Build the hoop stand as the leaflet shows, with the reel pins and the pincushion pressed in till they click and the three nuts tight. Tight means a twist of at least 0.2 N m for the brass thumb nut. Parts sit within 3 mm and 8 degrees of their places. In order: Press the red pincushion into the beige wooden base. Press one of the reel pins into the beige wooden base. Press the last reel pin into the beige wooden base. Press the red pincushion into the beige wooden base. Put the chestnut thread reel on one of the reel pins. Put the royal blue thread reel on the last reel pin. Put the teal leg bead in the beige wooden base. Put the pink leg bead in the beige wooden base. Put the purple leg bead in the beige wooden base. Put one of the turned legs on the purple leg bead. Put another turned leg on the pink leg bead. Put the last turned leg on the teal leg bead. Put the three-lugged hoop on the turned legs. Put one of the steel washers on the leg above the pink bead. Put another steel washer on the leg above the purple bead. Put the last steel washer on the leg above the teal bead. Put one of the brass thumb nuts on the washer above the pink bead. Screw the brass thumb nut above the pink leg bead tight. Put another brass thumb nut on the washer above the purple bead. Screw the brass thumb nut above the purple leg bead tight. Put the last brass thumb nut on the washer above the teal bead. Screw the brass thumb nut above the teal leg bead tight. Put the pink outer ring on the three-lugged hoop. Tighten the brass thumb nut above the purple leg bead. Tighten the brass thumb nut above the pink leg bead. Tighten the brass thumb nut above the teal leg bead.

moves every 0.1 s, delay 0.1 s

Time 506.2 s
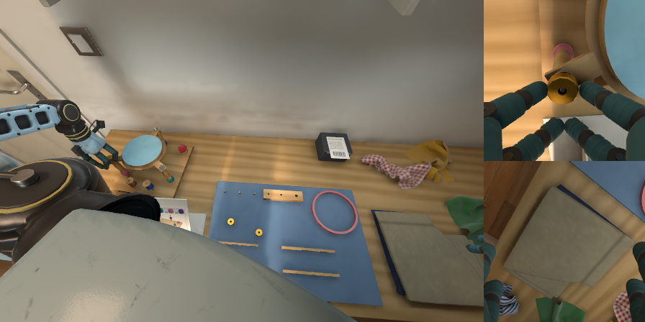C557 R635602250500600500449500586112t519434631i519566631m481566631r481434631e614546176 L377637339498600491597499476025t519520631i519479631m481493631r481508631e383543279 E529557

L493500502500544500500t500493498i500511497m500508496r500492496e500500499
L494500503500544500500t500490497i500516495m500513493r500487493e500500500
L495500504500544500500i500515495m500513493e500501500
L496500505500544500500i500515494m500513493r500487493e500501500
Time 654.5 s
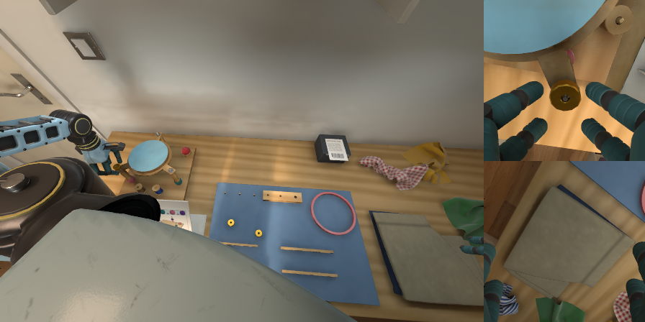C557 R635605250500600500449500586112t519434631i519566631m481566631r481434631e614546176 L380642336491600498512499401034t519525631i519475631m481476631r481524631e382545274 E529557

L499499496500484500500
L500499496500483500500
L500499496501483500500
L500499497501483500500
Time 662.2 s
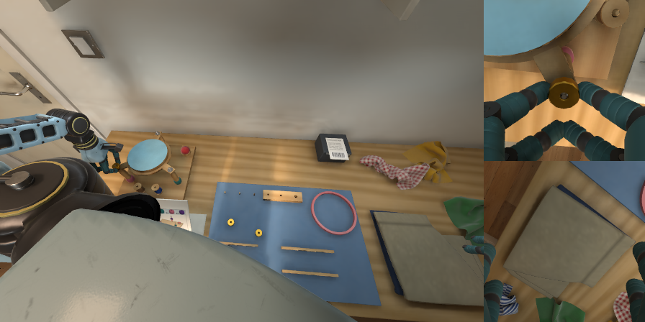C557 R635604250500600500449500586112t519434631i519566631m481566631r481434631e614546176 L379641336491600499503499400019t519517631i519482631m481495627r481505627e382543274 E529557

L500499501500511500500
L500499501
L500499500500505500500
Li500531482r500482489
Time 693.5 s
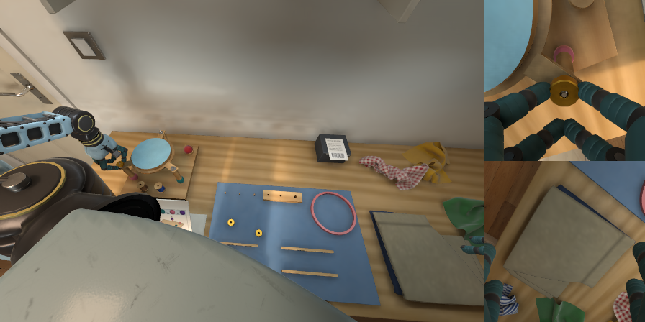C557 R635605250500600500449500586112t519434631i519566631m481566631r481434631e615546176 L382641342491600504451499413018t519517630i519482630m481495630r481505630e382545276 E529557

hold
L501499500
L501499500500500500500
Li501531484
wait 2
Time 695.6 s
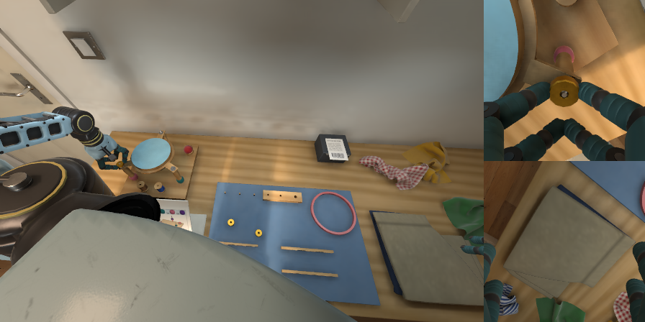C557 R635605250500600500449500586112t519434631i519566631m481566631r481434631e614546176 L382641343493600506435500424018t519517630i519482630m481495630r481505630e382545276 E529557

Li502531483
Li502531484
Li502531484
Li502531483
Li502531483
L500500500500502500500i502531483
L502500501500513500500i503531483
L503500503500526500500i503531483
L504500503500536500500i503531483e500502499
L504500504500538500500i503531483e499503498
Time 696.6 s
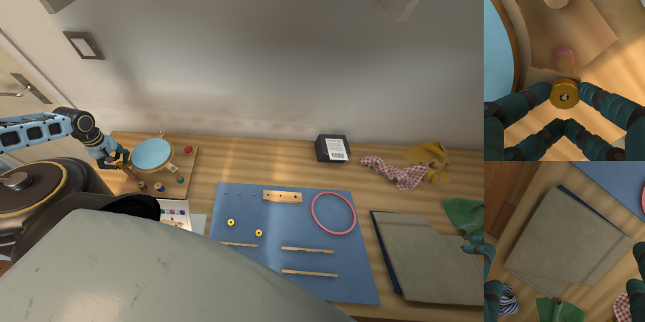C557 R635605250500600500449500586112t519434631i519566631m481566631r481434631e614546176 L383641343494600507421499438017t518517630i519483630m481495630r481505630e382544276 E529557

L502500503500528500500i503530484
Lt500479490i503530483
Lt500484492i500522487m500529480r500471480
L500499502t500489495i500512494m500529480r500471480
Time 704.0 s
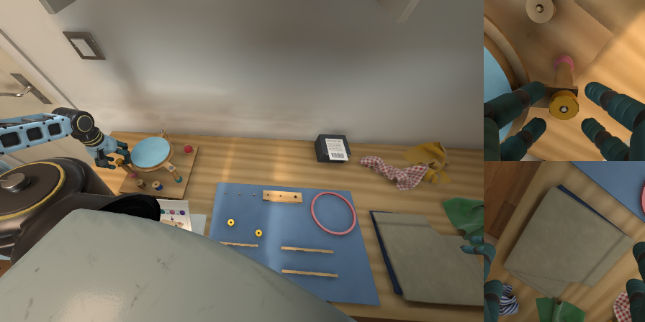C557 R635605250500600500449500586112t519434631i519566631m481566631r481434631e614546176 L383642344495600508412500453032t518525631i519476631m481475631r481524631e382545276 E529557

L496500504500479500500
L495500503500479500500
L495500502500478500500
L495500501500479500500
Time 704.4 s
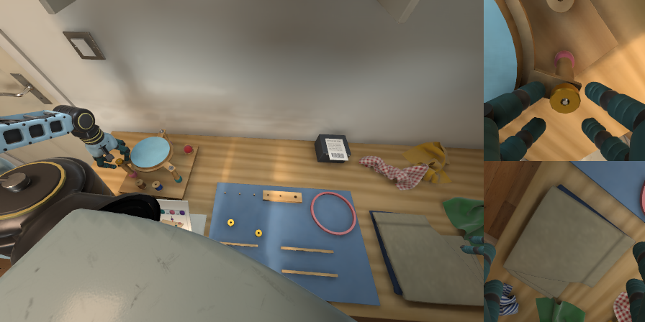C557 R635605250500600500449500586112t519434631i519566631m481566631r481434631e614546176 L381642345494600506427500431032t518525631i519476631m481475631r481524631e382545278 E529557

L496500499500481500500
L496500497500484501500
L497500497500488501500e499503498
L498500498500492500500
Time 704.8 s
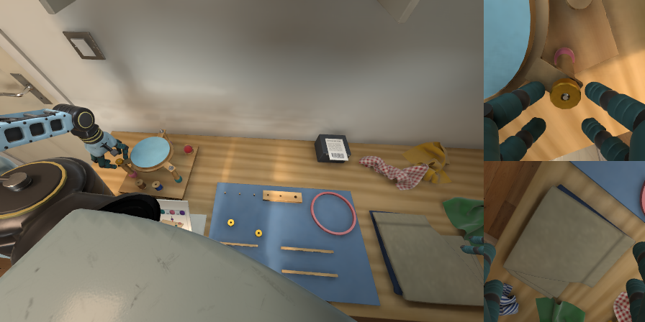C557 R635605250500600500449500586112t519434631i519566631m481566631r481434631e614546176 L380642345492600505445499417033t518525631i519476631m481475631r481524631e383545279 E529557

hold
hold
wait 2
L499500500t500494500i500505500m500506500r500494500
hold
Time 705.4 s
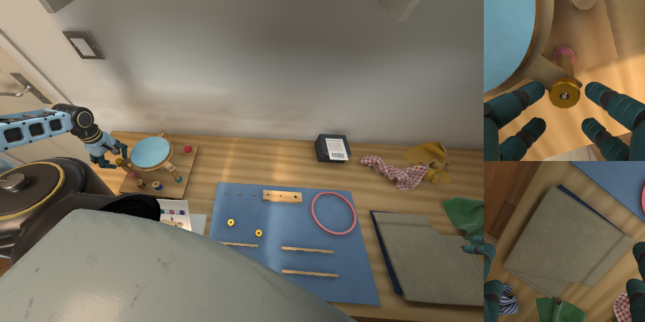C557 R635605250500600500449500586112t519434631i519566631m481566631r481434631e614546176 L380641345492600504449500414033t518525631i519476631m481475631r481524631e383546278 E529557

Lt500494500i500505500r500494500
Lt500494500i500505500m500506500r500494500
Lt500494500i500505500m500506500r500494500
L500500500t500494500i500505500m500506500r500494500
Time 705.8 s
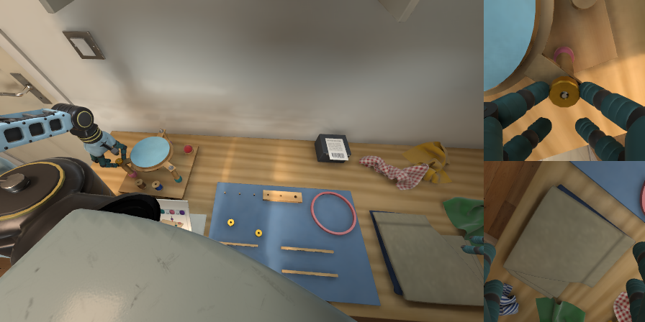C557 R635605250500600500449500586112t519434631i519566631m481566631r481434631e614546176 L380641345492600504449500414022t518518632i519481631m481481631r481517631e383546278 E529557

Lt500498499i500505500m500506500r500494500
Lt500500499i500500499m500506500r500494500
Li500499500m500506500r500494500
Li500499500m500506500r500494500
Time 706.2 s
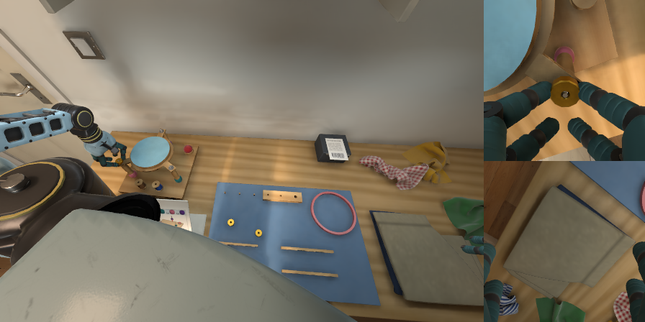C557 R635605250500600500449500586112t519434631i519566631m481566631r481434631e614546176 L380641345492600504449499414017t518516632i519483631m481489631r481510632e383546278 E529557

Lm500506500
Lt500495498i500507498m500505497r500495497
Lt500490497i500513496m500510495r500490494
Lt500488496i500517494m500513492r500486492
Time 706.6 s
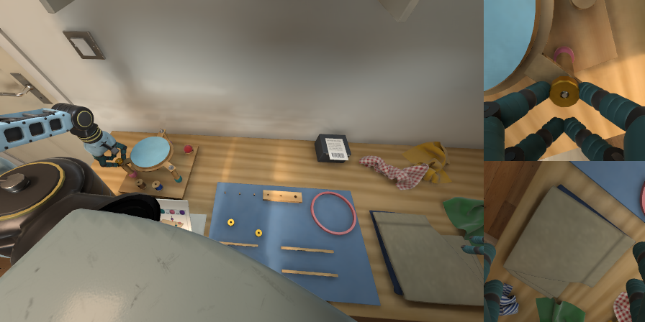C557 R635605250500600500449500586112t519434631i519566631m481566631r481434631e614546176 L380641345492600504449500414019t518517631i519482631m481494631r481506632e383546279 E529557

hold
Li500513495m500511494
hold
hold
L501500501500513500500
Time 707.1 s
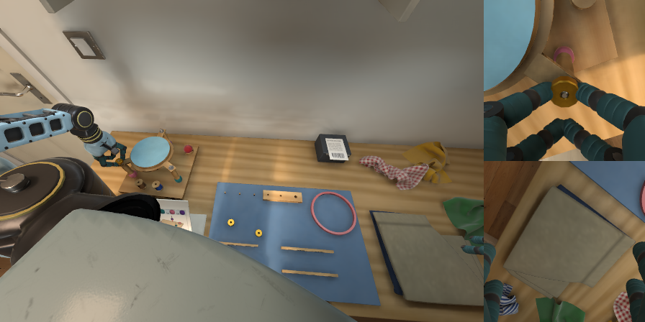C557 R635605250500600500449500586112t519434631i519566631m481566631r481434631e614546176 L380641345492600504449499414013t518514630i519485630m481496630r481504630e383546278 E529557

L501500503500525500500
L501500503500523500500
hold
hold
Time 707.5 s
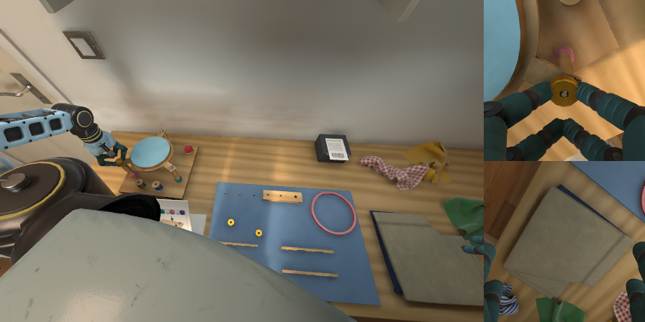C557 R635605250500600500449500586112t519434631i519566631m481566631r481434631e614546176 L380641346493600505432499426013t519514630i519485631m481495630r481503630e383546279 E529557

hold
L501500499
hold
L503500498501504500500
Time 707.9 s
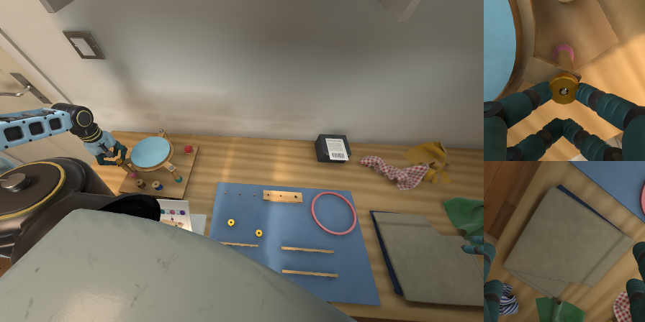C557 R635605250501600500449500586112t519434631i519566631m481566631r481434631e615546176 L380641346493600506430499429012t518514630i519485631m481495630r481503629e383546279 E529557

L505499498501511500500
L505499498500512500500
hold
hold
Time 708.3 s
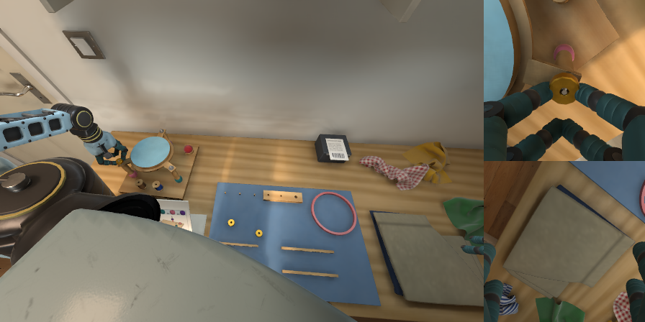C557 R635605250501600500449500586112t519434631i519566631m481566631r481434631e615546176 L381641346494600507423500436012t518514630i519485631m481494630r481503629e383545278 E529557

hold
hold
L503499498500500500500t501491497r500490495
Lt500496499i500506498m500504498r500497498
Lt500501500i500499500m500498500r500502500
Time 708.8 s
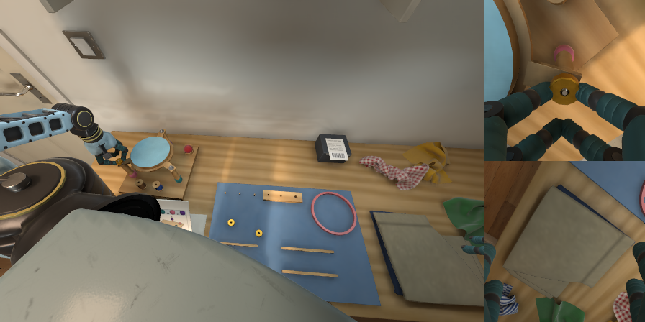C557 R635605250501600500449500586112t519434631i519566631m481566631r481434631e615546176 L381641347494600507422500438013t518515631i519485630m481494630r481503629e383545278 E529557

Lt500502500i500497500m500496500r500504500
Lt500503499i500495500m500495500r500505500
Lt500511499i500488500m500484500r500518501
Lt501512500i500492501m500485501r500517502
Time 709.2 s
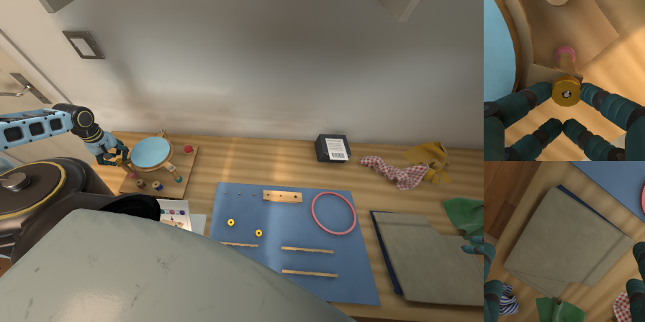C557 R635605250500600500449500586112t519434631i519566631m481566631r481434631e614546176 L381641347494600507422500438021t518519631i519481631m481490630r481507629e383545278 E529557

L499500499i500496500r500514501
L499500499t500499500
Lt500496500
hold
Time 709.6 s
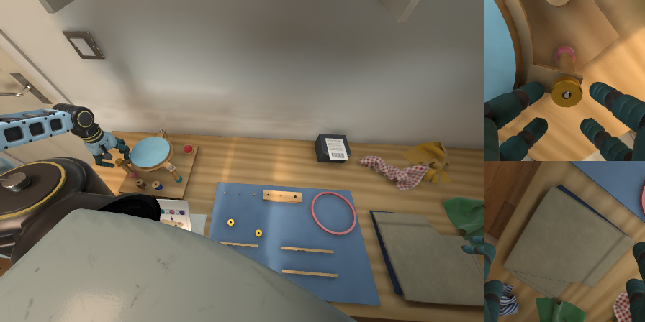C557 R635605250500600500449500586112t519434631i519566631m481566631r481434631e614546176 L381641346494600507422500438035t518527631i519476631m481477631r481523631e383545278 E529557

Lm500499500
hold
hold
hold
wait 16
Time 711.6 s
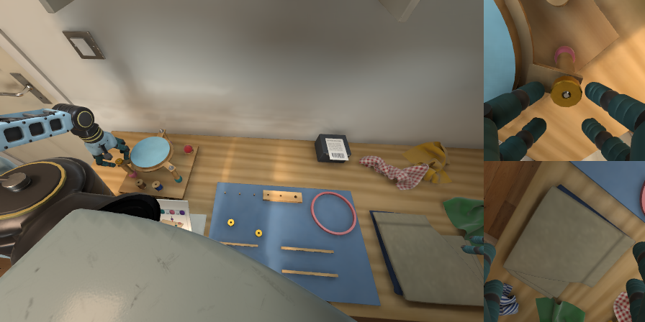C557 R635605250500600500449500586112t519434631i519566631m481566631r481434631e614546176 L381641346494600507422500438033t519525631i519476631m481476631r481524631e383545278 E529557

hold
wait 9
L499499498500491500500i500499500m500499500r500501500
L498499496500481500500
L497500494500470500500
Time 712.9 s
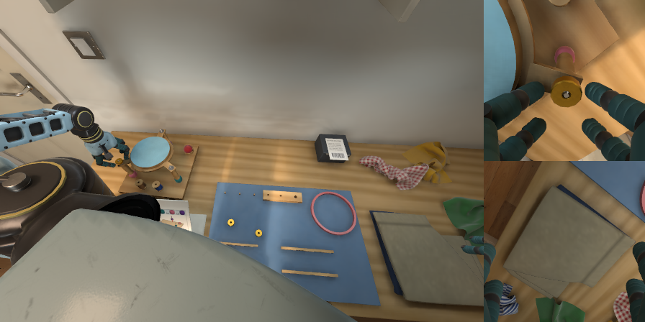C557 R635605250500600500449500586112t519434631i519566631m481566631r481434631e614546176 L381641346494600506426500433033t519525631i519475631m481475631r481524631e383545278 E529557

L496500493500462500500e499502498
L496500493500457500500
L497500493500454500500
L498500492500454500500
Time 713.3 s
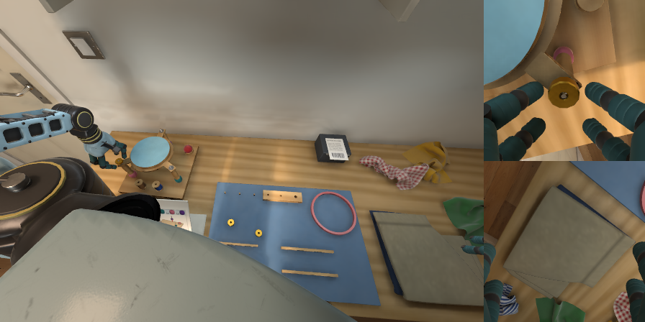C557 R635605250500600500449500586112t519434631i519566631m481566631r481434631e614546176 L380641344491600503465499407034t519525631i519475631m481475631r481525631e383545278 E529557

L499499492500454500500
L500499492500455500500
L501500493500455500500e500502500
L502500493500454500500e499503499
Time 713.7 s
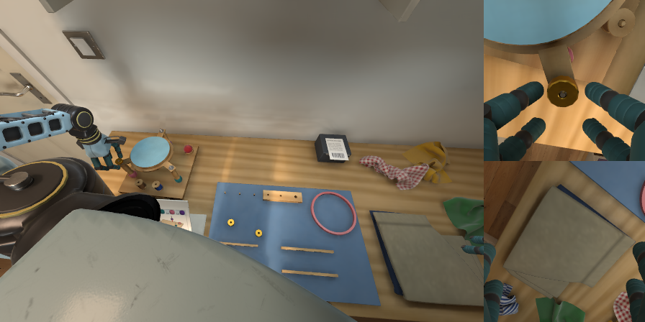C557 R635605250500600500449500586112t519434631i519566631m481566631r481434631e614546176 L380641341491600497521499402034t519525631i519475631m481475631r481525631e383545278 E529557

L503499494500455500500e500503499
L503499495500462500500
L503500496500470500500
L502499497500482500500
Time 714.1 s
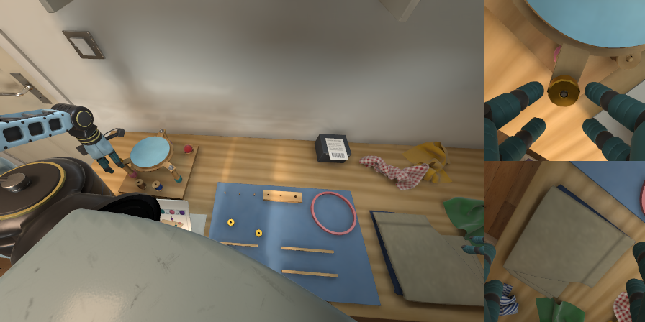C557 R635605250500600500449500586112t519434631i519566631m481566631r481434631e614546176 L381641339494600493567499426034t519525631i519475631m481475631r481525631e383545278 E529557

L501499498
hold
hold
hold
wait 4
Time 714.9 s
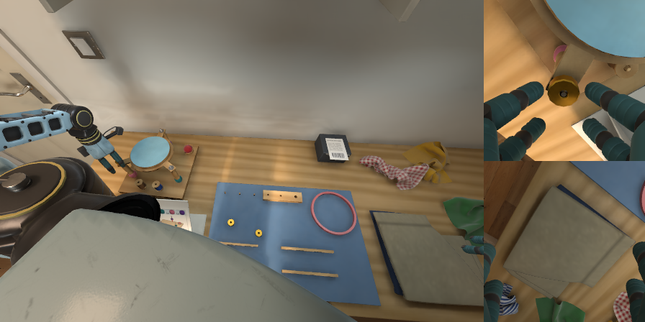C557 R635605250500600500449500586112t519434631i519566631m481566631r481434631e614546176 L382641339495600493575499434034t519525631i519475631m481475631r481525631e383545278 E529557

Lt500496500i500504500m500505500r500496500
Lr500495500
Lt500496500i500504500m500505500
Lt500496500i500504500m500505500r500495500
Lt500496500i500504500m500505500r500496500
Lt500496500i500504500m500505500r500495500
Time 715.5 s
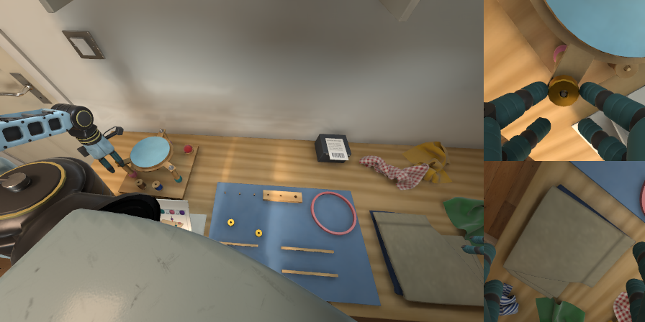C557 R635605250500600500449500586112t519434631i519566631m481566631r481434631e614546176 L382641339495600493575499434024t519520631i519479631m481480631r481520631e383545278 E529557

Lt500501500i500499500m500505500r500496500
Lm500505500r500496500
Lm500505500r500496500
Lm500505500r500496500
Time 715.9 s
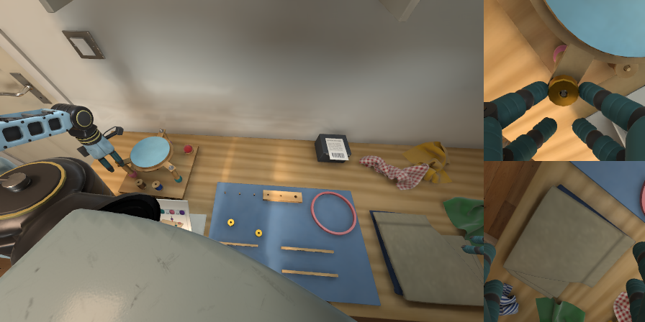C557 R635605250500600500449500586112t519434631i519566631m481566631r481434631e614546176 L382641339495600493575499434024t519519631i519479631m481486631r481515631e383545278 E529557

Lm500505500r500496500
L500500499m500505500r500496500
Lm500505500r500496500
Lr500496500
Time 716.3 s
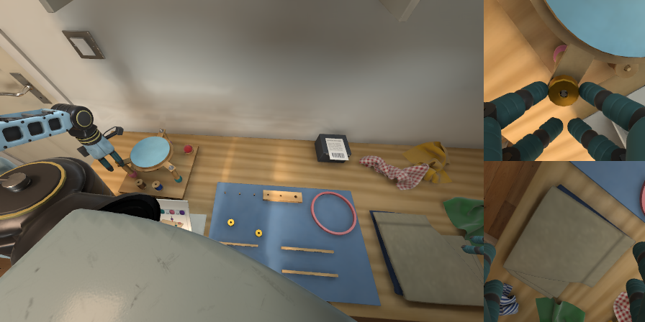C557 R635605250500600500449500586112t519434631i519566631m481566631r481434631e614546176 L382641339495600493575499434025t519520631i519479631m481492631r481510631e383545278 E529557

Lr500495500
Lt500497499i500505499m500506497r500495498
Lt500488496i500519494m500519490r500483491
Lt500496500i500501500m500502499r500497499
Lt500495498i500509497m500511495r500489495
Lt500487494i500522490m500522486r500477487
Lt500479490i500534482m500533476r500467477
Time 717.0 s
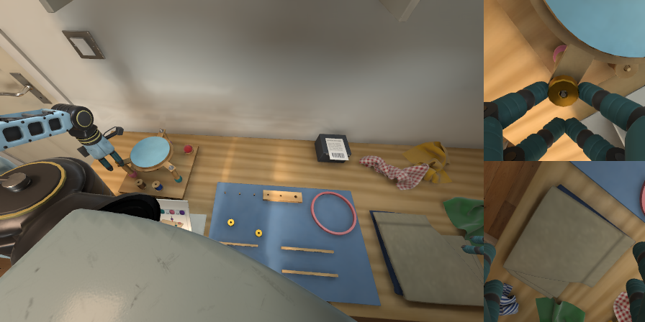C557 R635605250500600500449500586112t519434631i519566631m481566631r481434631e614546176 L382641339494600493575499434019t518517630i519481630m481496631r481506631e383545278 E529557

hold
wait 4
L498499501500519500500
L496499503500536500500
L497499503500536500500
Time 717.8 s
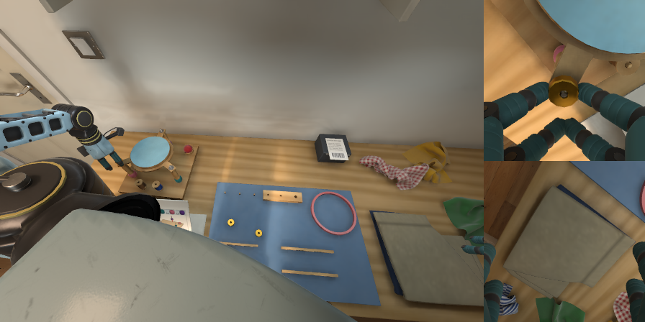C557 R635605250500600500449500586112t519434631i519566631m481566631r481434631e614546176 L381641339494600493566499425018t519516630i519482630m481496631r481506631e383545278 E529557

L498499502500524500500t500485493i500525488m500525484r500475484
L499499501500513500500t499495498i500509497m500509496r500491496
L500499501500508500500t499501500i500499500m500499500r500501500
Lt499503500i500497500m500497500r500503500
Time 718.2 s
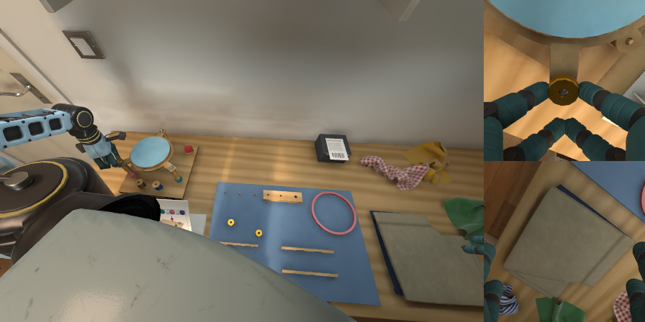C557 R635605250500600500449500586112t519434631i519566631m481566631r481434631e615546176 L380641340492600495542499409020t519518630i519481631m481495631r481506631e383545279 E529557

Lt500504500i500496500m500495500r500505500
Lt500510501i500490500m500482500r500517500
Lt500509501i500492500m500483500
Lt500503501i500498500
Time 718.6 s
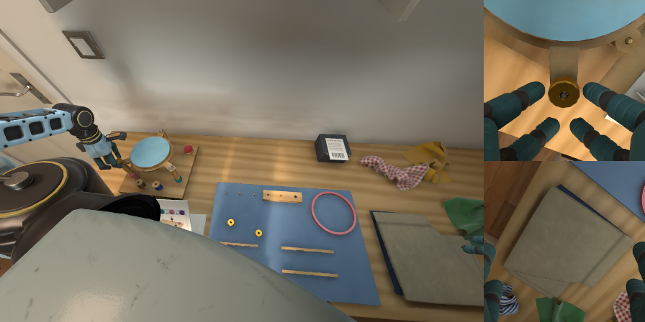C557 R635605250500600500449500586112t519434631i519566631m481566631r481434631e614546176 L380641340492600495539499408035t519525630i519474631m481484632r481517631e383545279 E529557

Lt500498500i500503500
Lt500497500
L499499499t500495500i500504500m500505500r500494500
Li500504500r500495500
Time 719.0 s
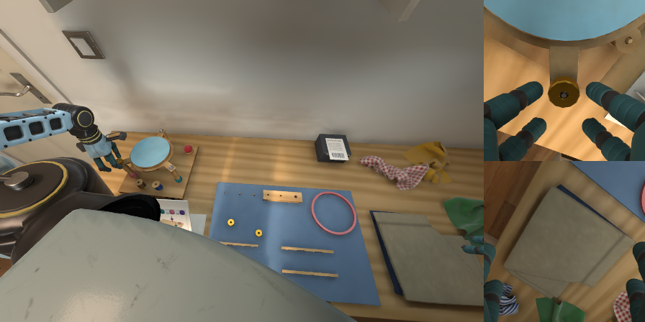C557 R635605250500600500449500586112t519434631i519566631m481566631r481434631e614546176 L380641340492600495539499408034t519525631i519475631m481476631r481524631e383545279 E529557

Lt500495500i500504500m500505500r500495500
Lt500495500i500504500m500505500r500494500
Lt500495500i500504500m500505500
Lt500501500i500504500m500505500r500494500
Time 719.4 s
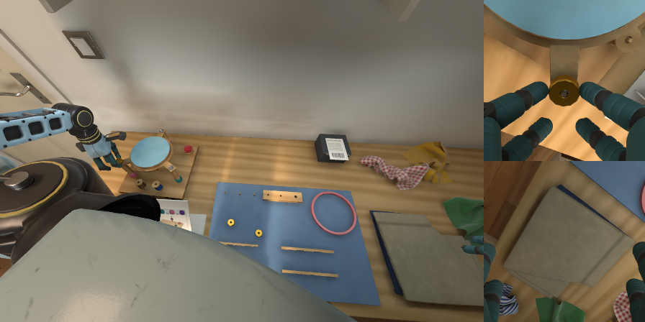C557 R635605250500600500449500586112t519434631i519566631m481566631r481434631e614546176 L380641340492600495539499408024t519519631i519479631m481482631r481517631e383545279 E529557

L499500499t500501500i500499500m500505500r500494500
Li500499500m500505500r500494500
Lm500505500r500494500
Lm500505500r500494500
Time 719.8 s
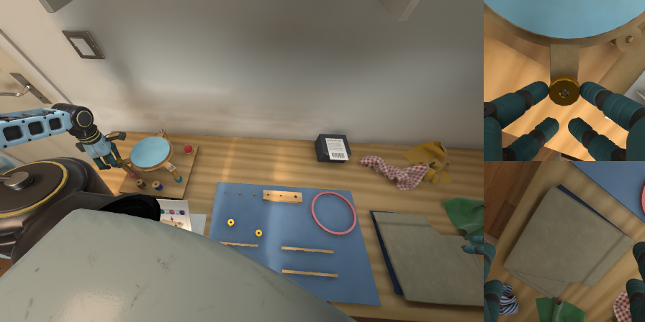C557 R635605250500600500449500586112t519434631i519566631m481566631r481434631e614546176 L380641340492600495539499408025t519520631i519479631m481488631r481511631e383545279 E529557

Lm500505500r500494500
Lm500505500
Lt500496499i500505499m500504498r500496498
Lt500492498i500511497m500510495r500490495
Lt500499500i500505500m500503499r500498499
Lt500498499i500503499m500505498r500495498
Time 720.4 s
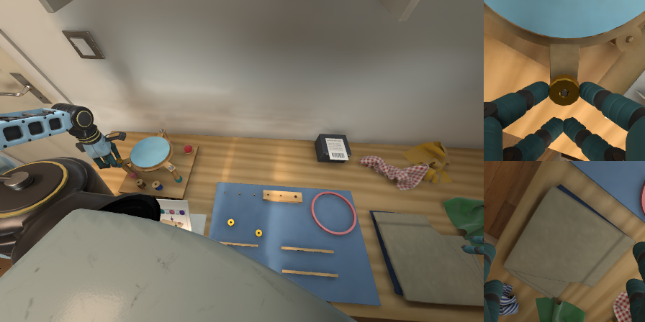C557 R635605250500600500449500586112t519434631i519566631m481566631r481434631e614546176 L380641340492600495539499408021t519518631i519481631m481493631r481505631e383545279 E529557

Lt500495498i500508497m500510496r500490496
Lt500491497i500513495m500515493r500485493
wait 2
L500499500501506500500t500491497i500513495r500485492
L500499501501512500500m500515492e499503497
L500499501500516500500
L500500502500517500500i500514495
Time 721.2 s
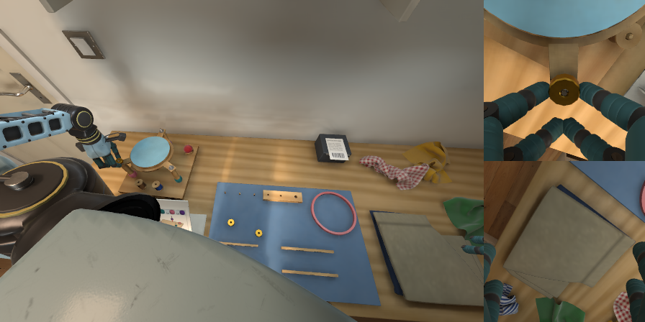C557 R635605250500600500449500586112t519434631i519566631m481566631r481434631e615546176 L380641340491600496534500406020t519518630i519481631m481494631r481505631e383545278 E529557

L499500502500517500500t500493498i500511496m500513494r500487493
L499499502500516500500t500496499i500507498m500509496r500491496
L499499501500511500500t500497499i500505499m500507497r500493497
hold
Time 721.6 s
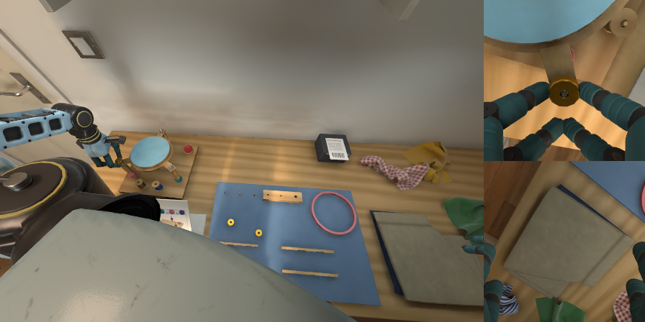C557 R635604250500600500449500586112t519434631i519566631m481566631r481434631e614546176 L379641342491600498513499401020t519518630i519481630m481493631r481505631e383545279 E529557

hold
hold
Lt499495499i500507498m500510496r500490496
Lt499492497i500513495m500515493r500485492
Lt500490497i500515495m500517492r500483491
hold
Li500515495
Lm500517491
Li500515494
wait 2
L500500500500504500500
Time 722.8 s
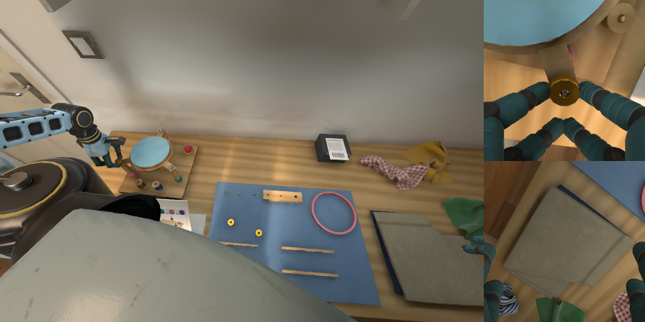C557 R635604250500600500449500586112t519434631i519566631m481566631r481434631e614546176 L379641342491600498509499400019t519518630i519482631m481494631r481505631e383545278 E529557

L500500501500507500500
L500499501500507500500
hold
Lt499488496i501518493m500520489r500480489
